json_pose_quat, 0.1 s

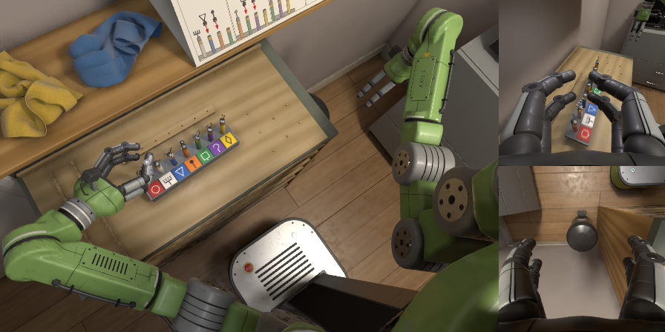R 388 -470 76, 0 0 -100, 0 100 0, 126, tips 18 -74 147, 18 74 147, -18 74 147, -18 -74 147. L 515 224 235, 34 -86 -38, -93 -37 -1, 18, tips 18 17 147, 18 -17 147, -18 -16 146, -18 17 146. Base. Camera 252 188 894, 18 -21 -96, -56 -82 8
{"right": {"position": [0.388, -0.470, 0.076], "rotation": [0.001, 0.000, -1.000, 0.000], "gripper": 0.126, "thumb": [0.018, -0.074, 0.147], "index": [0.018, 0.074, 0.147], "middle": [-0.018, 0.074, 0.147], "ring": [-0.018, -0.074, 0.147]}, "left": {"position": [0.515, 0.224, 0.235], "rotation": [0.309, 0.687, -0.469, 0.461], "gripper": 0.018, "thumb": [0.018, 0.017, 0.147], "index": [0.018, -0.017, 0.147], "middle": [-0.018, -0.016, 0.146], "ring": [-0.018, 0.017, 0.146]}, "base": [0.000, 0.000, 0.000]}

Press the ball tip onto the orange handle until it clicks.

{"right": {"position": [0.389, -0.470, 0.076]}, "left": {"position": [0.509, 0.248, 0.251], "rotation": [0.308, 0.691, -0.443, 0.480], "thumb": [0.018, 0.017, 0.146]}}
